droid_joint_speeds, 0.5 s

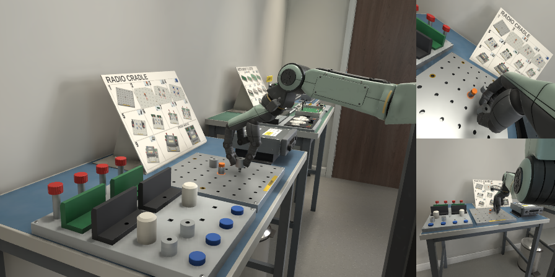R joints 71 -13 111 8 -61 -13, 252 -370 877, 0 -1 -100, 50 -87 1, 17, tips 20 38 149, 31 73 150, 9 74 150, -13 51 67. Torso joints 789. Base. Camera 737 384 1157, -44 -87 -24, -90 44 5

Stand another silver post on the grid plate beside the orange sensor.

[0.00, -0.01, -0.05, 0.00, 0.06, -0.01, 0.98, 0.000, 0.000, 0.000, 0.000, 0.000, 0.000, 0.000, 0.000, 0.000, 0.000, 0.000, 0.000, 0.000, 0.000, 0.000, 0.000]
